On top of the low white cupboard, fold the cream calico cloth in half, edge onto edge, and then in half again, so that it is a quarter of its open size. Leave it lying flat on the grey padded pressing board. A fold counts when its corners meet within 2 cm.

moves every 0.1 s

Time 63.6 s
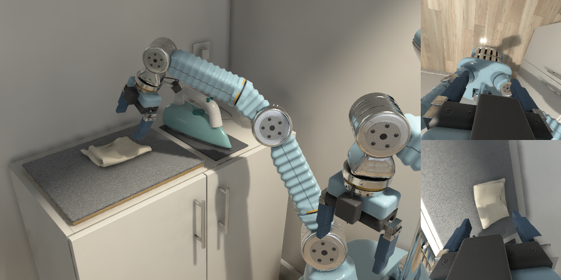C529 R441626499457589517444459572094e535612473 L554622373500600500435500576094e622603363

hold
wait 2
R501499499
hold
hold
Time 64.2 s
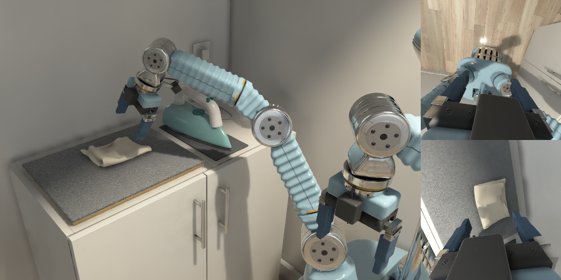C529 R441627499457589517444459572094e535612473 L554622373500600500434500576094e623603363

hold
hold
hold
hold
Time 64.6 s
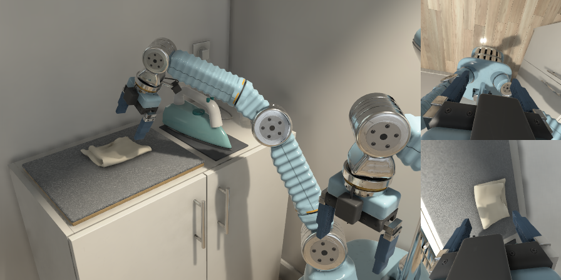C529 R441626499457589517444459572094e535612473 L554622373500600500435500576094e623603363

hold
hold
hold
hold
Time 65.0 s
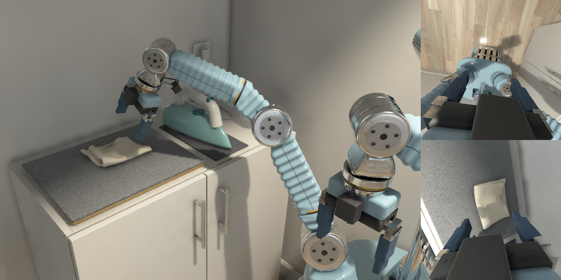C529 R441626499457589517444459572094e535612473 L554622373500600500435500576094e623603363

done
